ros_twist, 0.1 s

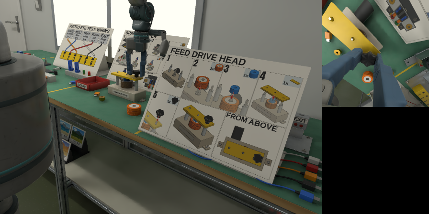R 614 -1 118, 0 -1 -100, 50 -86 1, 34. Base. Camera -149 -643 364, 77 53 -37, 59 -81 6

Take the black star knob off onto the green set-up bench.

twist: {linear: {x: 0.010, y: 0.004, z: 0.000}, angular: {x: 0.00, y: 0.00, z: 0.54}}
gripper: {position: 0.028}
cmd_vel: {linear: {x: 0.000, y: 0.000}, angular: {z: 0.00}}
